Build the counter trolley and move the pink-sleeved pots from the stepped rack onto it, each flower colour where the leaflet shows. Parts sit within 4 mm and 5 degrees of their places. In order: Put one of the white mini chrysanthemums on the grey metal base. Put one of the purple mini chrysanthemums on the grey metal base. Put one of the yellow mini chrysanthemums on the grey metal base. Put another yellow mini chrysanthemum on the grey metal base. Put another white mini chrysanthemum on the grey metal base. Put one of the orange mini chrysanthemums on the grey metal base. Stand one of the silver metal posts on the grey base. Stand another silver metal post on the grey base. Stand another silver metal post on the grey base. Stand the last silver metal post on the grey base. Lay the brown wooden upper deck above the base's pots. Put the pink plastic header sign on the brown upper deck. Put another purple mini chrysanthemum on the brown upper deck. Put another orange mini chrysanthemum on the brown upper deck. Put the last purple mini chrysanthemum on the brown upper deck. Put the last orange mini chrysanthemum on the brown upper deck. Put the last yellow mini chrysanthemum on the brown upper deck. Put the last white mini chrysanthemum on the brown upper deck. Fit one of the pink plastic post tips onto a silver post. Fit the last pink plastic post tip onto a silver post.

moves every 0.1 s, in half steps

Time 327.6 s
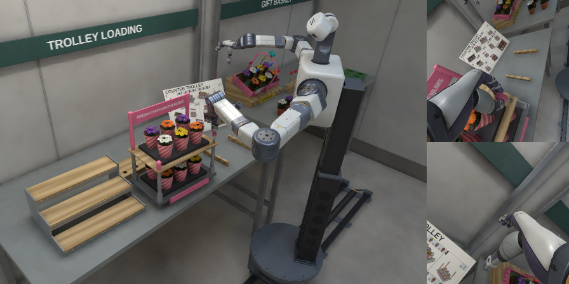C531 R525675781469591529434458562096t515488623i521606624m504606625r487607622l472604602e637649775 L514706609500600499507499400013t514467624i524439625m507439625r490457556l478458551e555666517

L500502500
L500508500
L502510500
L500512498
L500512498
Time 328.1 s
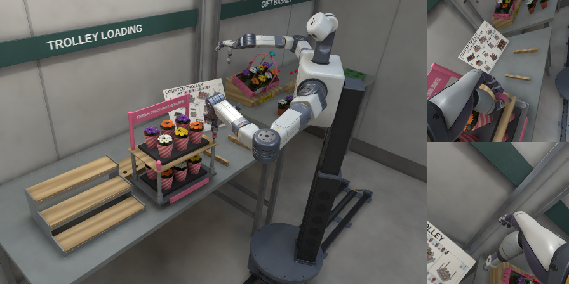C531 R525675781469591529434458562096t515488623i521606624m504606625r487607622l472604602e637649775 L514708609500600499507499400013t514467624i524439625m507439625r490457556l478458551e556666516

L500512500t501490497
L500512500
L500512500
L500512500
L500512500
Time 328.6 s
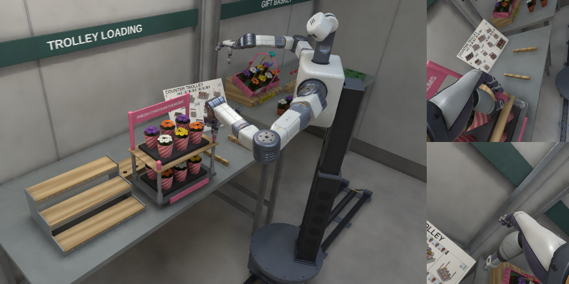C531 R525675781469591529434458562096t515488623i521606624m504606625r487607622l472604602e637649775 L514711609500600499507499400013t514467624i524439625m507438625r490457556l478458551e556667516

L500510500
L500510500
L500512500
L500512500
L500512500
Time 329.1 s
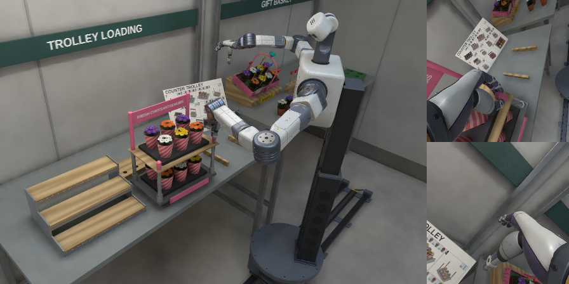C531 R525675781469591529434458562096t515488623i521606624m504606625r487607622l472604602e637649775 L514714609500600499507499400013t514467624i524439625m507438625r490457556l478458551e556668516

L500512500
L502512500t502490497i499505499m499505498
hold
hold
hold
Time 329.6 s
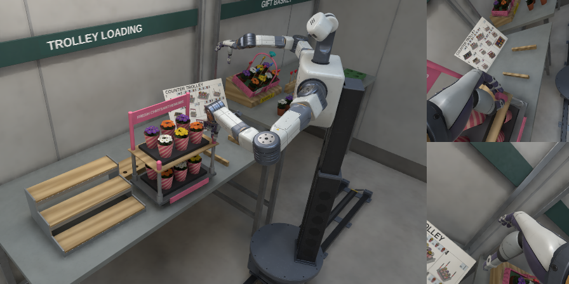C531 R525675781469591529434458562096t515488623i521606624m504606625r487607622l472604602e637649775 L514716609500600499507499400013t515467624i524439625m506439625r490457556l478458551e557669516

Lt501494498i499503499m500503499
Lt500499500i500501500m500501500
Lt500502500i500498500m500498500
L500500500t500503500i500496500m500496500
Lt500508500i500492500m500492500r500501501l500501501
Lt501510500i500490500m500489500r500501502
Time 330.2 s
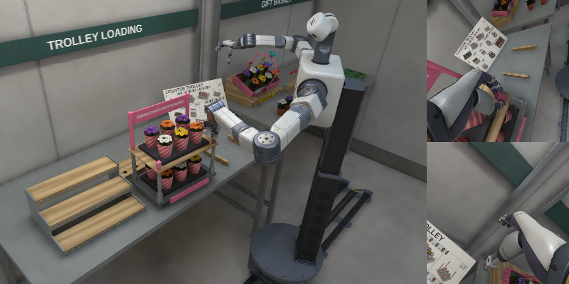C531 R525675781469591529434458562096t515488623i521606624m504606625r487607622l472604602e637649775 L514716609500600499507499400019t514470624i523436625m506436625r490457556l478458551e557669516

Li500493500m500493500r500502506l501502505
Lt500504500r500501504l501501503
Lt500501500l501501506
Lr500502503
Lr500502503l501501504
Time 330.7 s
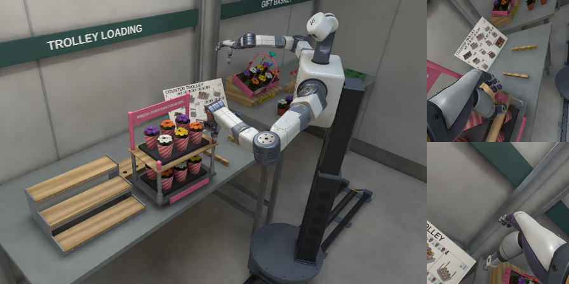C531 R525675781469591529434458562096t515488623i521606624m504606625r487607622l472604602e637649775 L514716609500600499507499400037t515479624i524428625m506427625r490460562l479461557e557669517

Lr500501503l500500502
Ll500500501
Lr500499502
hold
L500492500
L500470500
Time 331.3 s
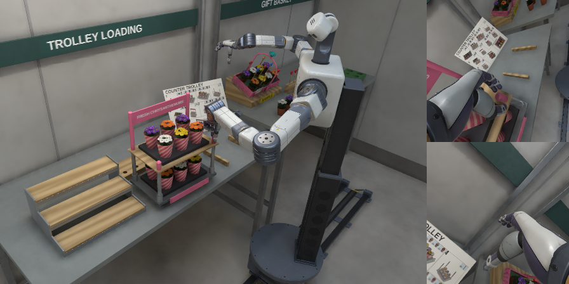C531 R525675781469591529434458562096t515488623i521606624m504606625r487607622l472604602e637649775 L514716609500600499507499400036t515479624i524428625m506427625r490460566l478461559e557669517

L500444500e494476498
L504420502
L512408503
L520404505
L530410506
